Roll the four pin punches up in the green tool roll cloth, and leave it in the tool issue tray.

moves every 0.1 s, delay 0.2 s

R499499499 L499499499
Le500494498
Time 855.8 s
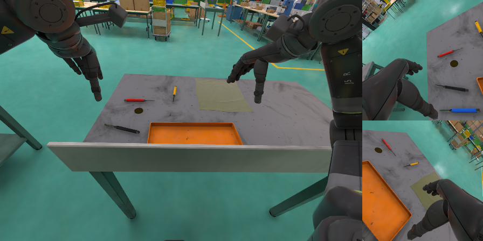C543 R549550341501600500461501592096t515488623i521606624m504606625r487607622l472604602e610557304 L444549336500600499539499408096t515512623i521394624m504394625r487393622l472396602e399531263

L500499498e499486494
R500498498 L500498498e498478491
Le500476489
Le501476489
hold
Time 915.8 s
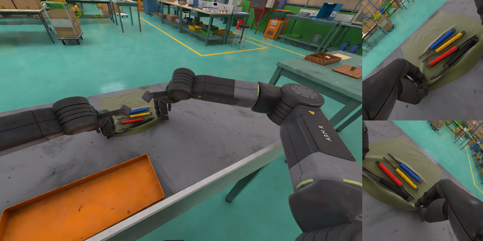C543 R484597360496600501446498584000t516539624i525548625m503546625r488547622l472549610e577551324 L439600336502600505532504405001t516460622i521444624m504443624r487446622l472444609e388549256

hold
Lt500498500
hold
Lt500494498i499504499m500501500r500501500
Lt501486495i499509497m500504499
L500500498t502483492i499511496m500505498l500501500
L500497499t502483493r500501500
L499494500t502482493i500512496m500504499l501502500
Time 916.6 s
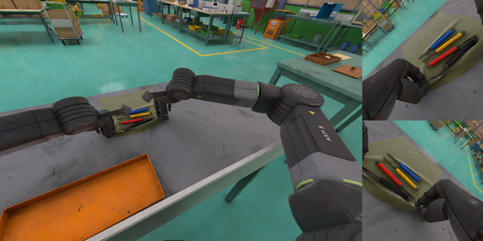C543 R484597360496600501446498584000t516539624i525548625m503546625r488547622l472549610e576551324 L439600336502600505532504405000t515458622i521444624m504446623r487447622l472445609e388549256

L500491501t502483492r500501500
L500489502t502482492i499514495m501504499r500502500
L501488502m501505499r500502500l500502500
L501489502r500502500
L501492500t503481492i499515494m500505498
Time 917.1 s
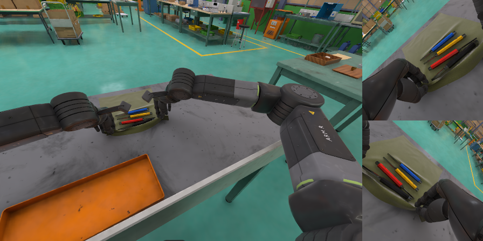C543 R484597360496600500446498584000t516539624i525548625m503546625r488547622l472549610e577551324 L439597337502600504532503405000t515457622i521444625m504447624r487449622l473447609e388547256

Lr500501500
hold
Lr500501500l500501500
hold
R501499496 L501499496m501506497
R503499492 L503500492
R506499487e508497497 L505500488
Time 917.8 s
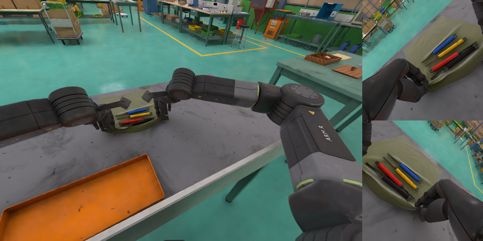C543 R484597360496600500446498584000t516539624i525548625m503546625r488547622l472549610e577551324 L439595337502600504532503405000t515457622i521444626m504447624r487451622l472449609e389546256

R508500484 L506500486
R508500483 L507500484
R508500483 L507501483
R507500484 L507500484
R507499484 L507499484499500499500
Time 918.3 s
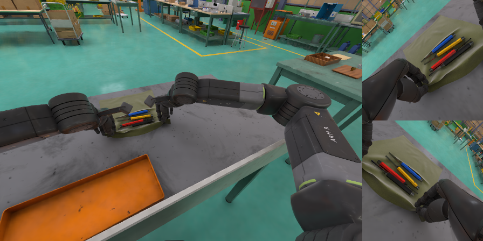C543 R487598354496600501446497584000t516539624i525548625m503546625r488547622l472549610e581550323 L442596332502600505532504405000t515457622i522444626m505447625r487451622l472450609e387546255

R508499483 L507499484
R508499483 L507499484
R508500484 L506500484
R507500486 L506500486
R505500490 L505500489
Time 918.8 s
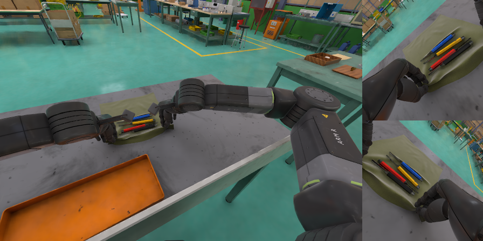C543 R491598347496600501446497584000t516539624i525548625m503546625r488547622l472549610e585551321 L445596325503600504532503405000t515457622i522444626m505447625r487451622l472450609e386546254

hold
R500499497
hold
hold
hold
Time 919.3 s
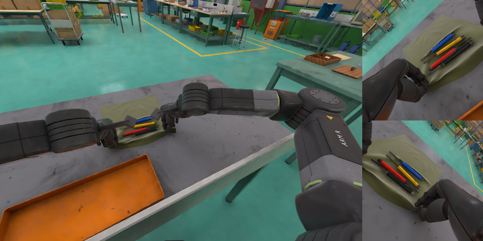C543 R492598344496600500446498584000t516539624i525548625m503546625r488547622l472549610e587551320 L447597322503600504532503405000t515457622i522444626m505447625r487451622l472450609e386546253

R499490502501500501500 L499490502
R497481505 L498481506501500501500
R493475511501500501500 L495475512
R490478516501500500500 L492477515501500500500
R488484522 L488483522501500500500
R486491525 L486491525501500500500
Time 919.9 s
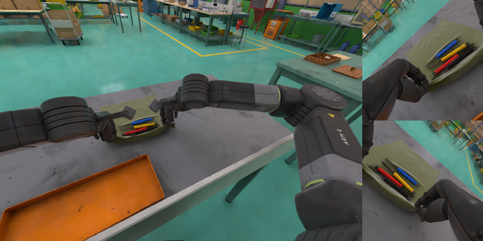C543 R490591348495600502446496584000t516539624i525548625m503546625r488547622l472549610e584548321 L445589326502600505532504405000t515457622i522444626m505447625r487451622l472450609e387543254

R486497527 L486497528
R486501527 L487500526
R489504524501500501500e486500505 L488504524
R491507521 L489509521e505503506
R492512518 L490513519e505505506
